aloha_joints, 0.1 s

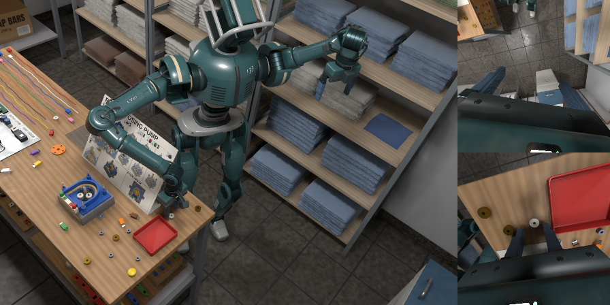R joints 86 69 -117 116 -105 64 25, 361 -317 911, 0 0 -100, 43 -90 0, 38. L joints 141 42 -103 85 128 -115 48, 397 232 1390, 0 0 -100, 0 100 0, 110. Torso joints 499. Base. Camera 1213 -626 2206, -59 36 -72, 40 91 12
[2.468, 0.726, -1.790, 1.490, 2.226, -2.001, 0.837, 1.00, 1.503, 1.196, -2.034, 2.017, -1.838, 1.118, 0.445, 0.35, 0.499, 0.000, 0.000, 0.000]

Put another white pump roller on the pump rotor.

[2.467, 0.726, -1.790, 1.490, 2.226, -2.001, 0.837, 1.00, 1.487, 1.188, -2.036, 2.001, -1.846, 1.101, 0.442, 0.35, 0.498, 0.000, 0.000, 0.000]
